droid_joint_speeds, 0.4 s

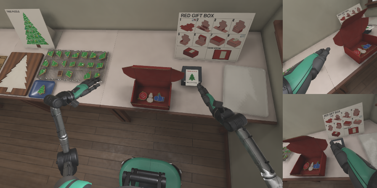R joints 58 77 -47 112 90 -45 65, 536 -220 1018, 6 77 -63, 96 -23 -19, 29, tips 55 104 74, 27 143 97, 4 153 101, -18 145 97, -40 123 85. L joints 36 32 10 107 53 -99 5, 527 304 1003, 0 -27 -96, -98 19 -5, 29, tips 56 -104 75, 27 -143 97, 4 -153 102, -17 -145 98, -40 -123 85. Torso joints 237. Base. Camera 267 -93 1764, 36 16 -92, 13 -98 -12

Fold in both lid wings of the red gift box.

[0.01, -0.14, 0.01, -0.09, -0.11, 0.13, 0.24, 0.69, 0.000, 0.000, 0.000, 0.000, 0.000, 0.000, 0.000, 0.000, 0.000, 0.000, 0.000, 0.000, 0.000, 0.000, 0.003, 0.13, -0.20, 0.01, -0.13, -0.03, 0.06, 0.40, 0.69, 0.000, 0.000, 0.000, 0.000, 0.000, 0.000, 0.000, 0.000, 0.000, 0.000, 0.000, 0.000, 0.000, 0.000, 0.000, 0.000, 0.000, 0.000, 0.000]
